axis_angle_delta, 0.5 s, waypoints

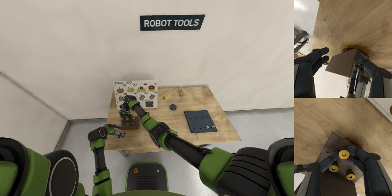R 509 181 69, 0 -1 -100, 67 -75 0, 14, tips 0 -15 144, 12 18 146, -12 14 146. L 393 210 86, 17 -61 -77, 76 58 -29, 69, tips 0 44 145, 12 -42 146, -12 -42 147. Base. Head 0 52. Camera 109 2 887, 62 0 -78, 0 -100 0

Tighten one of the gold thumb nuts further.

right position: 0.1 0.1 0.0; rotation: 0.04 -0.04 -1.00 9.8; gripper: 0.0; thumb: 0.0 2.6 -1.4; index: 0.0 -2.4 -1.0; middle: 0.0 -2.1 -1.0
left position: 0.0 0.0 0.0; gripper: 6.9; thumb: 0.0 -0.1 0.0; index: 0.0 0.0 0.0; middle: 0.0 0.0 0.0
base: 0.0 0.0 0.0
head: -0.1 0.0
